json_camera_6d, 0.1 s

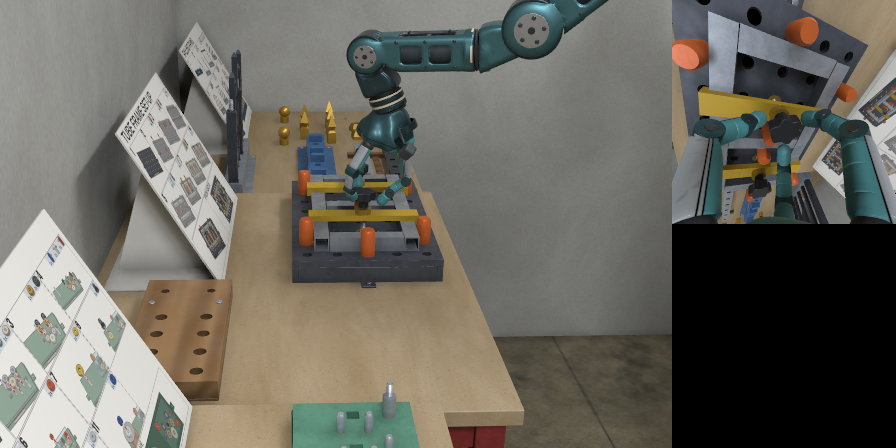R 50 -57 1543, -31 86 41, -94 -35 4, 47, tips 0 -32 152, 27 16 152, -28 16 152. Base. Camera 599, 1 -93 -37
{"arm": {"position": [0.050, -0.057, 1.543], "rotation": [-0.180, 0.366, -0.913, -0.935, -0.352, 0.043], "gripper": 0.047, "thumb": [0.000, -0.032, 0.152], "index": [0.027, 0.016, 0.152], "middle": [-0.028, 0.016, 0.152]}, "base": [0.000, 0.000, 0.000]}

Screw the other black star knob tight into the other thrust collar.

{"arm": {"position": [0.049, -0.057, 1.542], "rotation": [0.342, 0.357, -0.869, -0.894, -0.161, -0.418], "gripper": 0.048, "thumb": [0.000, -0.032, 0.152], "index": [0.028, 0.016, 0.152], "middle": [-0.027, 0.016, 0.152]}, "base": [0.000, 0.000, 0.000]}
